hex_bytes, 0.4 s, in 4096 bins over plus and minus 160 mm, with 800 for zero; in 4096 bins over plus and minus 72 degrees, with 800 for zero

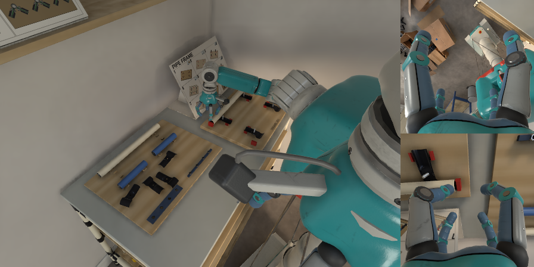R 42 702 854, 0 100 1, -99 0 -13, 58, tips 0 -36 123, 36 0 123, 0 36 123, -35 0 123. L 107 223 74, 0 100 0, -63 0 78, 126, tips 0 73 123, 73 0 123, 0 -73 123, -73 0 123. Base. Camera 1616, 0 70 72, 100 0 0

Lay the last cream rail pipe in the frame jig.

8B8D8781E804807853897800800800800800800800800800800800800804800801800800800000800800800800800800800800800800800800800800800
